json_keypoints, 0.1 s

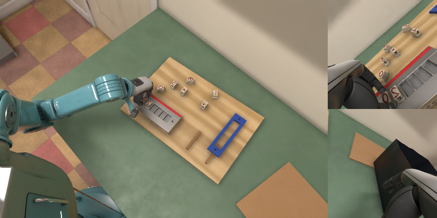R 465 -82 917, 0 0 -100, 100 0 0, 96, tips 15 -12 123, 21 106 124, 4 106 125. L 337 438 863, -1 -3 -100, -66 -75 3, 9, tips 15 -29 124, 15 -61 125, 6 -45 63. Base. Camera 413 34 1655, -1 41 -91, 100 -4 -3
{"right": {"points": [465.4, -81.5, 1037.3, 407.4, -81.6, 917.3, 523.4, -81.5, 917.3], "thumb": [15.0, -11.9, 123.1], "index": [21.2, 105.6, 124.3], "middle": [4.0, 106.2, 125.3]}, "left": {"points": [338.8, 441.6, 983.2, 327.6, 427.3, 863.6, 347.0, 449.5, 862.8], "thumb": [15.3, -28.5, 124.1], "index": [15.5, -61.0, 125.1], "middle": [6.5, -45.0, 63.0]}, "base": [0.0, 0.0, 0.000]}

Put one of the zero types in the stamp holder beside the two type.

{"left": {"points": [338.7, 441.6, 977.2, 330.7, 430.9, 857.5, 343.9, 445.9, 856.9], "thumb": [16.2, -44.5, 119.5], "index": [17.8, -46.4, 120.3], "middle": [6.4, -45.0, 63.0]}}
